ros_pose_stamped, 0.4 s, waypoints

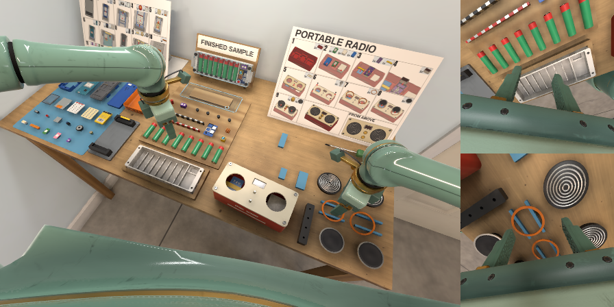R 367 -256 57, -1 0 -100, 88 -48 0, 76. L 468 256 140, 1 0 -100, -79 -62 -1, 50. Base. Camera 109 12 638, 52 9 -85, 17 -99 0
right_pose: {position: {x: 0.3670, y: -0.2564, z: 0.0567}, orientation: {x: -0.860, y: -0.511, z: 0.003, w: 0.001}}
right_gripper: {position: 0.0762}
left_pose: {position: {x: 0.4677, y: 0.2559, z: 0.1398}, orientation: {x: -0.900, y: 0.436, z: -0.003, w: 0.004}}
left_gripper: {position: 0.0505}
base: {forward: 0.0000, left: 0.0000, turn_left: 0.000}

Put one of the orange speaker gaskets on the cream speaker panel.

right_pose: {position: {x: 0.3534, y: -0.2480, z: 0.0501}, orientation: {x: -0.864, y: -0.503, z: 0.004, w: 0.005}}
left_pose: {position: {x: 0.4679, y: 0.2558, z: 0.1397}, orientation: {x: -0.900, y: 0.436, z: -0.003, w: 0.004}}
